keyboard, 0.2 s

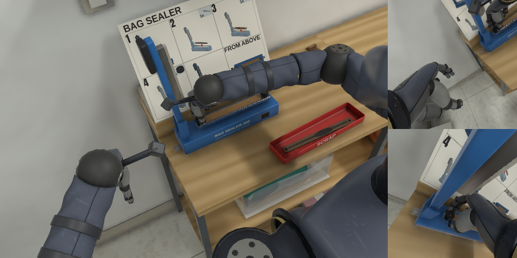R -74 722 682, -1 100 -1, -26 0 97, 19, tips 12 31 123, 24 65 125, 7 66 125, -10 40 62, -21 40 55. L -237 627 411, 0 100 0, 41 0 -91, 70, tips 15 -5 124, 24 -89 125, 7 -89 125, -10 -40 66, -21 -39 60. Base. Camera 810, -9 74 66, 99 12 0

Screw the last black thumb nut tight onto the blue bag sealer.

R> w1 e4 z2 thumb -2 -6 0 index 1 5 0 middle 0 5 0 ring 0 0 3 little 0 0 2
